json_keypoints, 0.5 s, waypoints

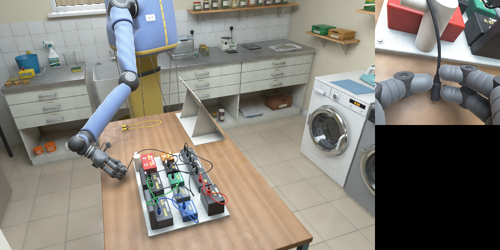R 836 -717 26, 57 55 -61, 81 -48 32, 8, tips 0 -17 159, 15 11 160, -15 15 160. Base. Camera 1839 -1127 871, -68 55 -50, 64 77 -3
{"arm": {"points": [768.4, -782.4, 99.7, 825.2, -710.0, 21.5, 847.8, -723.3, 30.5], "thumb": [0.0, -17.4, 158.8], "index": [15.2, 10.7, 160.0], "middle": [-15.2, 14.8, 160.5]}, "base": [0.0, 0.0, 0.000]}

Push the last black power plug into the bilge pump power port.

{"arm": {"points": [768.3, -782.3, 99.7, 827.5, -711.3, 22.4, 845.4, -721.8, 29.5], "thumb": [0.0, -14.1, 157.7], "index": [15.2, 4.8, 159.3], "middle": [-15.2, 12.0, 159.5]}}
